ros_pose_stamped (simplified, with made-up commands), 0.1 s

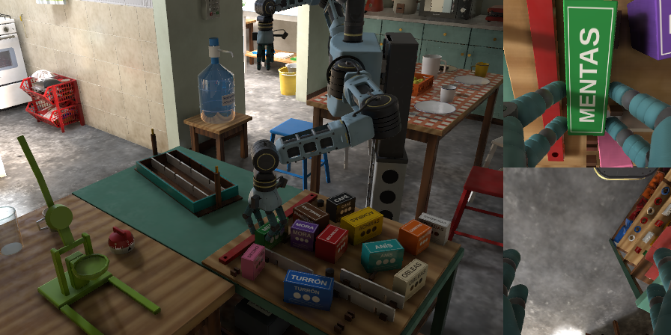R 385 -260 305, 0 0 -100, 0 100 0, 112, tips 19 -66 131, 19 66 131, -19 66 131, -19 -66 131. L 270 598 68, 0 0 -100, -87 50 0, 33, tips 18 25 131, 19 -24 131, -19 -25 131, -19 24 131. Base. Camera 122 1623 779, 16 -88 -45, -99 -16 -2
right_pose: {position: {x: 0.3848, y: -0.2599, z: 0.3047}, orientation: {x: 0.000, y: -1.000, z: 0.000, w: 0.001}}
right_gripper: {position: 0.1117}
right_thumb: {thumb_x: 0.0186, thumb_y: -0.0659, thumb_z: 0.1312}
right_index: {index_x: 0.0186, index_y: 0.0657, index_z: 0.1312}
right_middle: {middle_x: -0.0186, middle_y: 0.0657, middle_z: 0.1312}
right_ring: {ring_x: -0.0186, ring_y: -0.0657, ring_z: 0.1312}
left_pose: {position: {x: 0.2702, y: 0.5975, z: 0.0682}, orientation: {x: -0.499, y: 0.866, z: 0.000, w: 0.002}}
left_gripper: {position: 0.0329}
left_thumb: {thumb_x: 0.0182, thumb_y: 0.0247, thumb_z: 0.1308}
left_index: {index_x: 0.0186, index_y: -0.0245, index_z: 0.1310}
left_middle: {middle_x: -0.0186, middle_y: -0.0252, middle_z: 0.1308}
left_ring: {ring_x: -0.0186, ring_y: 0.0241, ring_z: 0.1307}
base: {forward: 0.0000, left: 0.0000, turn_left: 0.000}

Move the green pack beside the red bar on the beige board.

right_pose: {position: {x: 0.3849, y: -0.2598, z: 0.3047}, orientation: {x: 0.000, y: -1.000, z: 0.000, w: 0.002}}
left_pose: {position: {x: 0.2704, y: 0.5979, z: 0.0882}, orientation: {x: -0.495, y: 0.869, z: 0.000, w: 0.001}}
left_gripper: {position: 0.0369}
left_thumb: {thumb_x: 0.0182, thumb_y: 0.0266, thumb_z: 0.1307}
left_index: {index_x: 0.0186, index_y: -0.0265, index_z: 0.1309}
left_middle: {middle_x: -0.0186, middle_y: -0.0272, middle_z: 0.1307}
left_ring: {ring_x: -0.0186, ring_y: 0.0261, ring_z: 0.1306}
base: {forward: 0.0001, left: -0.0001, turn_left: 0.000}
